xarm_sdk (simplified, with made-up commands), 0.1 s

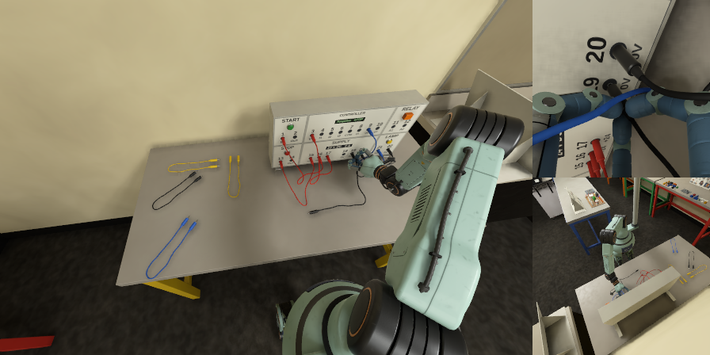R 581 -295 63, 88 15 -45, -47 26 -84, 6, tips 0 -8 131, 10 7 130, -11 7 130. Base. Head -9 54. Camera 38 199 762, 58 -9 -81, -15 -99 0
arm.set_servo_cartesian([581.0, -294.8, 63.4, -118.0, 17.5, -89.8])
arm.set_gripper_position(38)
arm.move_thumb(0.0, -7.8, 130.5)
arm.move_index(10.1, 7.4, 129.8)
arm.move_middle(-11.0, 7.3, 129.8)
base.move(0.0, 0.0, 0.0)
head.move(-8.7, 54.4)

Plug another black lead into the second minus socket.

arm.set_servo_cartesian([591.1, -294.7, 65.4, -117.7, 17.5, -89.7])
arm.set_gripper_position(18)
arm.move_thumb(0.0, -7.4, 130.6)
arm.move_index(8.9, 5.5, 129.2)
arm.move_middle(-9.5, 5.4, 129.8)
head.move(-8.5, 54.3)
